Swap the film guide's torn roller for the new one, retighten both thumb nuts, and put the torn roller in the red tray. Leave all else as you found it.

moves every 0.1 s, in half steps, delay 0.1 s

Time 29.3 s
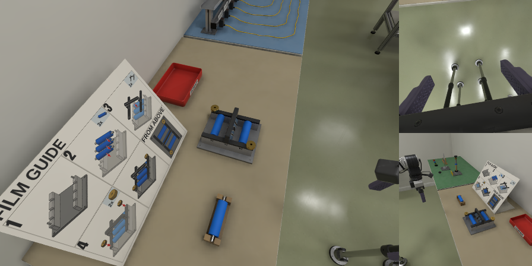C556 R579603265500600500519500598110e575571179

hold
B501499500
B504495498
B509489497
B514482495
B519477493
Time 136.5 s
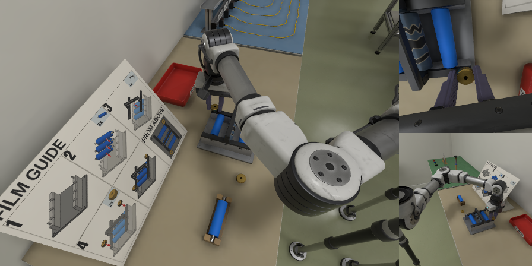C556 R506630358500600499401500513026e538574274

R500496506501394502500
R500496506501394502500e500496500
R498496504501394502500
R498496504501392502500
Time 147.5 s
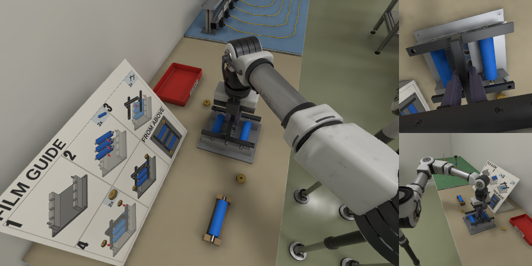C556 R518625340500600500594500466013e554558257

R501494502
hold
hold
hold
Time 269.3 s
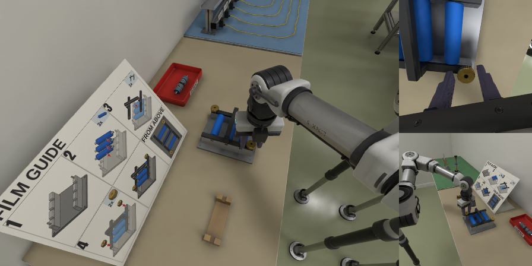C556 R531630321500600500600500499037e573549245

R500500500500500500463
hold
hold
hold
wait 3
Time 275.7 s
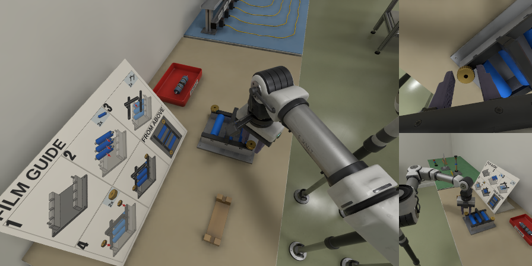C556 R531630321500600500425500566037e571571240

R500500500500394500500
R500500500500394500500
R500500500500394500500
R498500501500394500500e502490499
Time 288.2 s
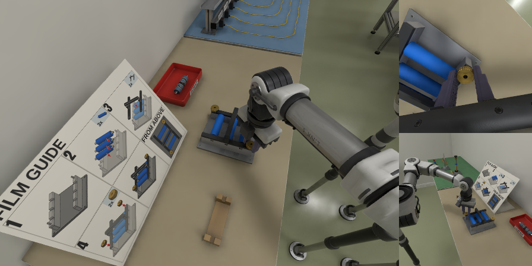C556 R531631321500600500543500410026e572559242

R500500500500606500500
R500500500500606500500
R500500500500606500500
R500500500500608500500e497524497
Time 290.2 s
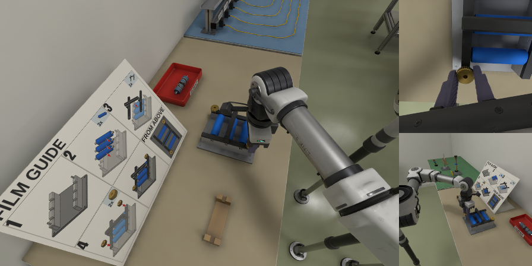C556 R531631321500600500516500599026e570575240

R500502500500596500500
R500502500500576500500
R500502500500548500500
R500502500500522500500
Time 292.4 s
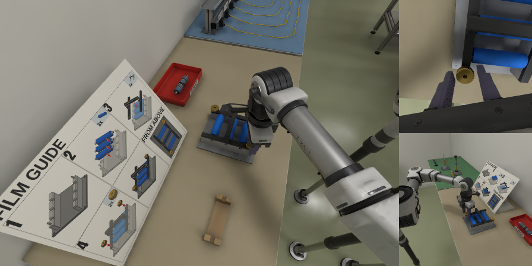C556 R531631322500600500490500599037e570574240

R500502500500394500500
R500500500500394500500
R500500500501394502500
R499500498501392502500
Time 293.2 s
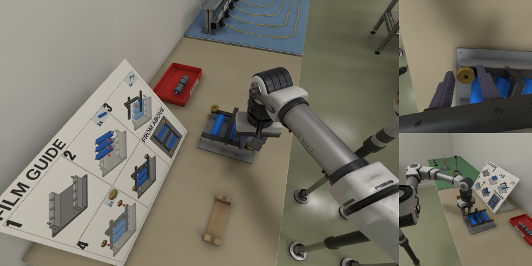C556 R531631322500600500400500497037e571569241

R500500500500394500500
R500500500500394500500
R499498498500394500500
R499498498500394500500
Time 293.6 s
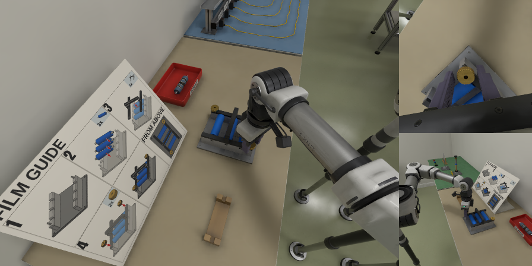C556 R531631322500600500429500429037e571566241

R500500500500394500500
R500502500500394500500e501488502
R498500501501394502500
R498500501500394500500
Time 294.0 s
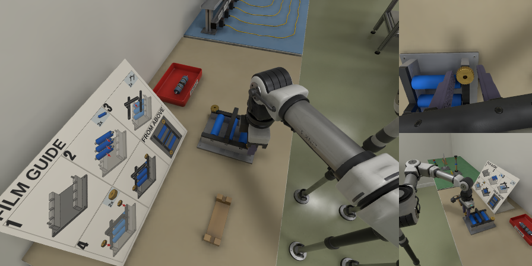C556 R531631321500600500496500400037e572562241

R500500500500394500500
R500500500500394500500
R500500500500394500500
R501500502500394500500e501482504
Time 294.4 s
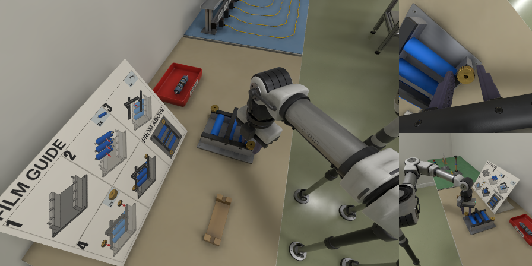C556 R531631321500600500565500424037e572558242

R501500502500396500500
R500500500500414500500
R500500500500436500500
R500500500500466500500
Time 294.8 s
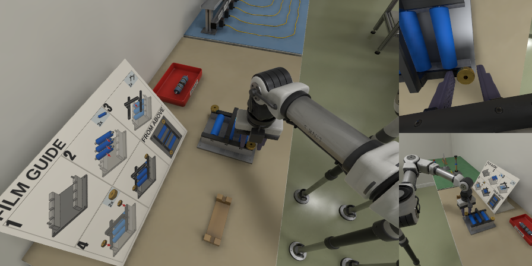C556 R531631322500600500599500484037e572554243

hold
hold
R500500500500500500463
hold
hold
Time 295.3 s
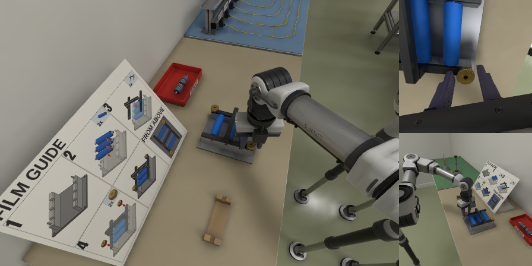C556 R531631322500600500600500499037e572553244

hold
hold
hold
R500500500500504500500
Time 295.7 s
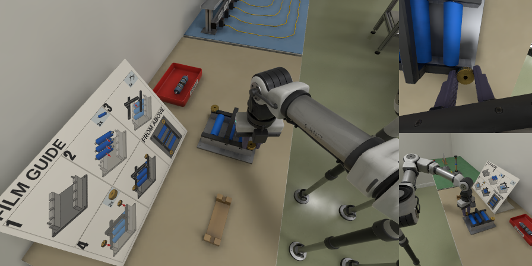C556 R531631322500600500600500499026e572553244

R500500500500518500500
R500500500500534500500
R500500500500556500500
R500500500500574500500
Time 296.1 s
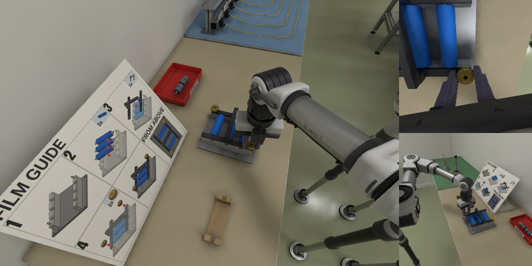C556 R531631322500600500599500483026e572554243

R500500500500584500500
R500500500500586500500e498524494
R500500500500586500500
R500500500500586500500
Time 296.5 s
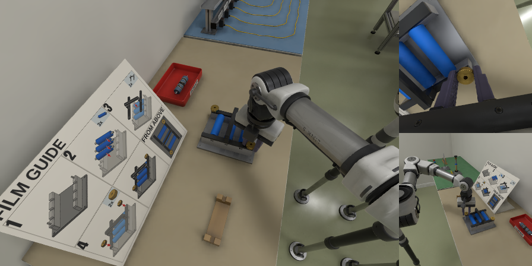C556 R531631322500600500573500431026e572557242

R499500498500586500500
R499500498500584500500
R498500501500584500500
R498500501500586500500
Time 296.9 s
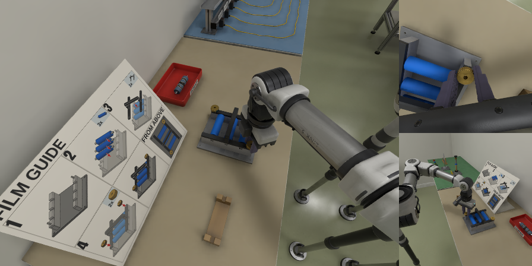C556 R531631322500600500521500402026e572561242

R498500501500586500500
R498500501500586500500e497520497
R498500501500586500500
R498500501500586500500
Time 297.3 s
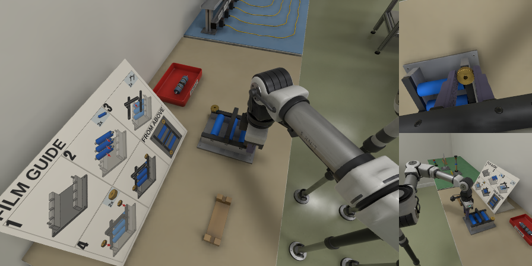C556 R531631321500600500462500408026e572564241

R498500501500584500500
R498500501500584500500
R498500501500586500500
R498500501500586500500
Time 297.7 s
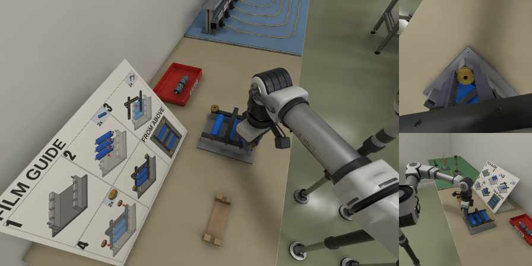C556 R531631321500600500416500445026e571567241

R498500501500586500500
R498500501500582500500
R500500503500568500500
R500500503500552500500e497512500
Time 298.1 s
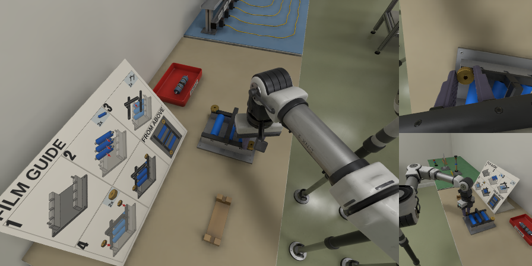C556 R531631321500600500400500501026e571569241

R501500502500540500500
R501500502500532500500
R501500502500530500500
R501500502500530500500
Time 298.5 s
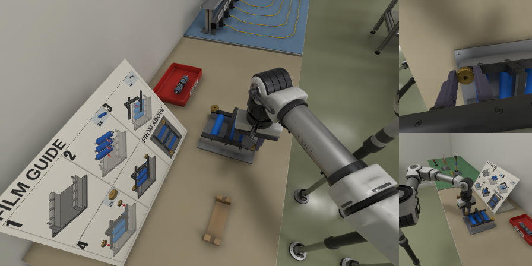C556 R531631321500600500404500527026e571571240

R501500502500528500500
R501500502500528500500
R501498502500528500500
R501498502500528500500
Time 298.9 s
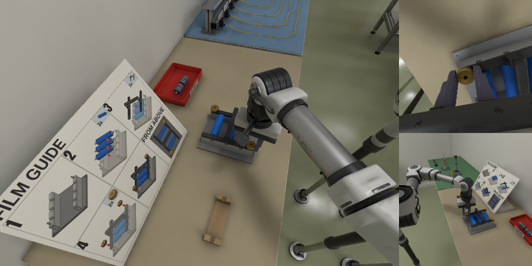C556 R531631321500600500411500546026e571571240

R501498502500518500500
hold
hold
R501498502502506499500
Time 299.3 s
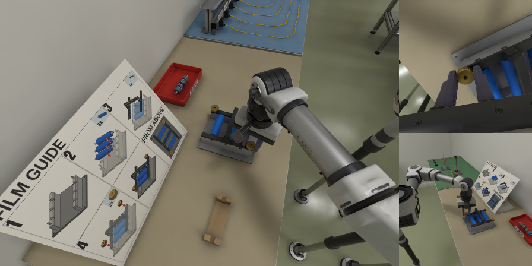C556 R531631321500600500416500554026e571571240

R501498502502510499500
R500498500500514500500
R500498500500516500500
R500498500500514500500
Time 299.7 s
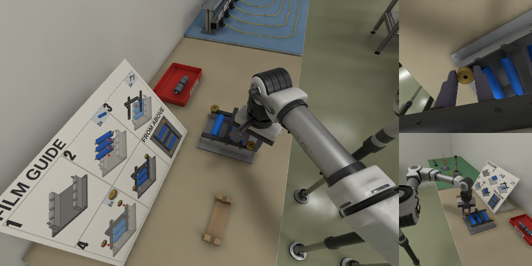C556 R531631322500600500420500560026e571572240

R502498499500512500500
hold
hold
hold
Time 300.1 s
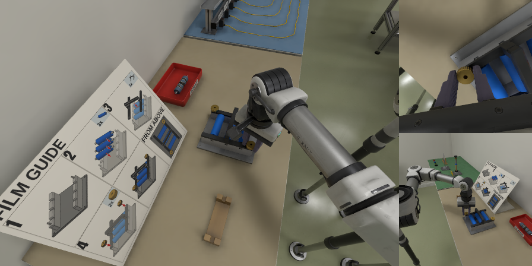C556 R531631322500600500424500565026e571572240

R500498500500500500516
hold
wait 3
R502500499
hold
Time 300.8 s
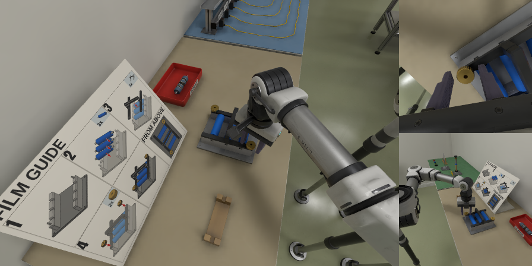C556 R531631322500600500424500565042e571572240

hold
hold
R498488501500500500528
R498472501
R500452500
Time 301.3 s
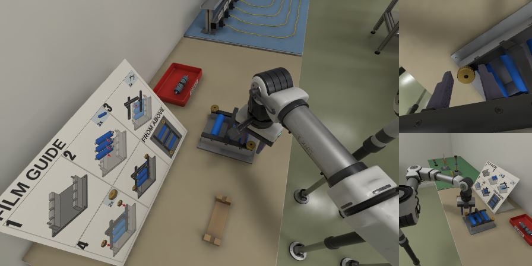C556 R531630321500600500424500565042e571572240

R500442497
R499434493
R501434489
R505438478
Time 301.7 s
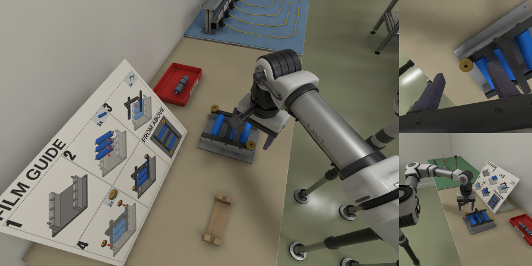C556 R531619321500600500424500565070e572566240

R504444465
R508448454
R513452450
R514456449e560466484
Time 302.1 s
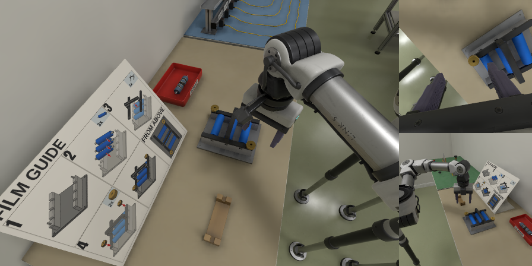C556 R532607314500600500424500565070e579562238

R513458450e562458487
R513456450
R511458451
R509466458
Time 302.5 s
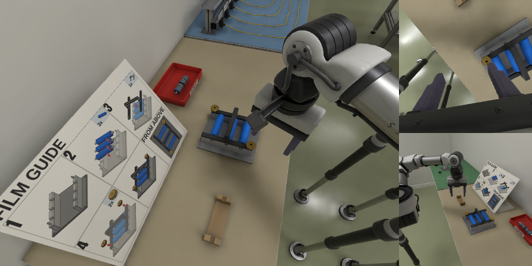C556 R535598304500600500424500565070e591556235

R508476469e534482497
R506488485e524478501
hold
R500500500
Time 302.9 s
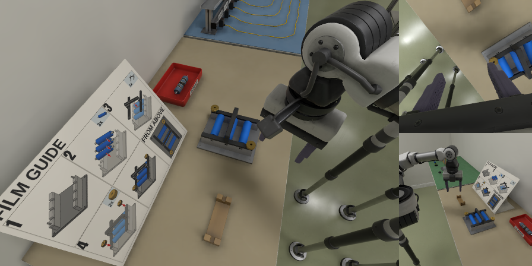C556 R537593298500600500424500565070e598553234

hold
hold
hold
hold
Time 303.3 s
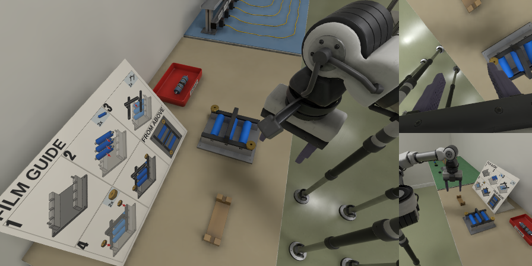C556 R537593298500600500424500565070e598553234

hold
hold
hold
hold
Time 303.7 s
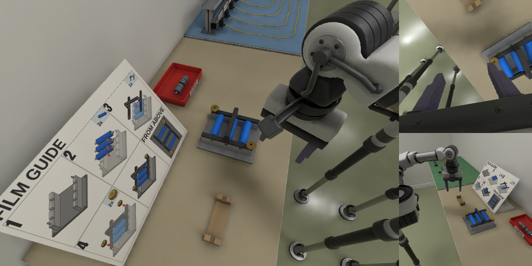C556 R537593298500600500424500565070e598553234

done
